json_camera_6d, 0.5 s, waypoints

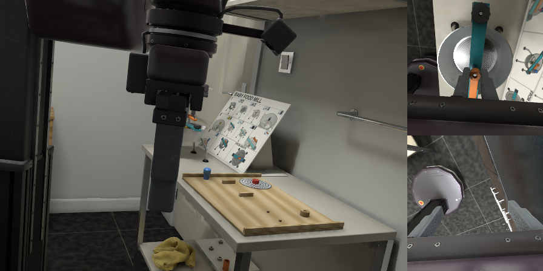R -36 39 370, -13 97 18, 3 19 -98, 110. L -53 -80 1448, -13 97 18, 91 5 41, 17. Base. Camera 360, 13 -97 -18
{"right": {"position": [-0.036, 0.039, 0.370], "rotation": [0.990, 0.126, 0.059, 0.034, 0.188, -0.982], "gripper": 0.110}, "left": {"position": [-0.053, -0.080, 1.448], "rotation": [-0.387, -0.219, 0.896, 0.913, 0.046, 0.405], "gripper": 0.017}, "base": [0.000, 0.000, 0.000]}

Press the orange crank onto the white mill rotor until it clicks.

{"right": {"position": [-0.037, 0.039, 0.370], "rotation": [0.990, 0.126, 0.059, 0.034, 0.189, -0.981], "gripper": 0.110}, "left": {"position": [-0.054, -0.076, 1.449], "rotation": [-0.386, -0.219, 0.896, 0.913, 0.046, 0.405], "gripper": 0.009}, "base": [0.000, 0.000, 0.000]}
